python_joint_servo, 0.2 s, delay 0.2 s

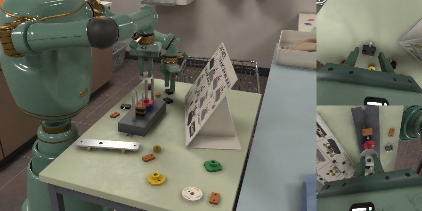R joints 108 9 -94 99 -114 104 -36, 415 26 191, 0 0 -100, -100 -4 0, 23. L joints 52 53 -54 110 103 -116 -58, 443 286 31, 0 0 -100, 60 -80 0, 57. Torso joints 307. Base. Camera 814 -1149 662, -26 86 -44, 96 29 0
right.servo_j([1.882, 0.158, -1.642, 1.725, -1.987, 1.813, -0.625])
right.gripper.move(0.023)
left.servo_j([0.905, 0.930, -0.943, 1.914, 1.803, -2.030, -1.004])
left.gripper.move(0.057)
torso.move(0.307)
base.move(0.000, 0.000, 0.000)

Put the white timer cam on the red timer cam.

right.servo_j([1.867, 0.157, -1.651, 1.728, -1.997, 1.800, -0.616])
right.gripper.move(0.012)
